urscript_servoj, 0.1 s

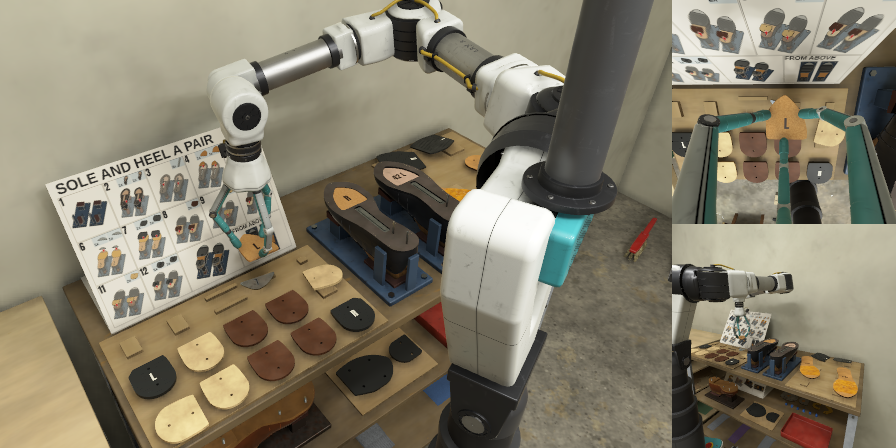R joints 97 37 -104 97 -88 79 20, 515 -97 120, 2 0 -100, -78 -63 -2, 49, tips 0 -29 198, 27 16 199, -27 16 199. Torso joints 364. Base. Camera -67 510 823, 42 -66 -62, -84 -54 0
servoj([1.7016, 0.6545, -1.8065, 1.6959, -1.5362, 1.3765, 0.3517])
rq_move(184)
set_thumb([0.000, -0.029, 0.198])
set_index([0.027, 0.016, 0.199])
set_middle([-0.027, 0.016, 0.199])
set_torso([0.364])
set_base([0.000, 0.000, 0.0000])

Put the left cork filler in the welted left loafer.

servoj([1.7540, 0.8337, -1.8241, 1.8113, -1.5273, 1.4106, 0.2790])
rq_move(205)
set_thumb([0.000, -0.018, 0.196])
set_index([0.010, 0.006, 0.195])
set_middle([-0.010, 0.007, 0.195])
set_base([0.000, 0.000, 0.0002])
